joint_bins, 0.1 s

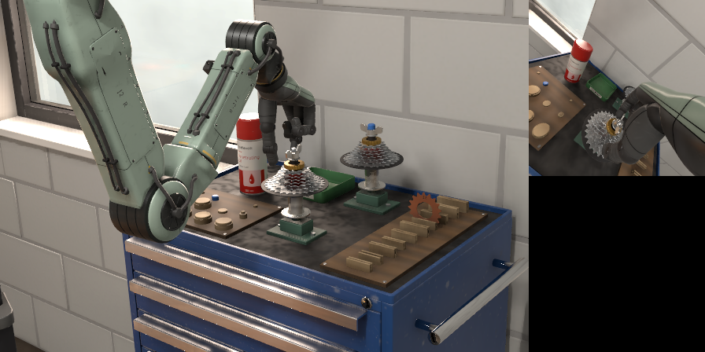R joints -27 11 122 2 -97 -2, 525 255 170, -1 0 -100, 87 50 -1, 39, tips 19 17 148, 20 96 149, 8 53 90, -13 48 79. Torso joints 841. Base. Camera -190 -1109 656, 42 85 -33, 89 -46 -5

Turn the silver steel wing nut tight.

129 128 127 129 128 127 88 128 128 128 128 128 128 128 128 128 128 128 128 128 128 128 128
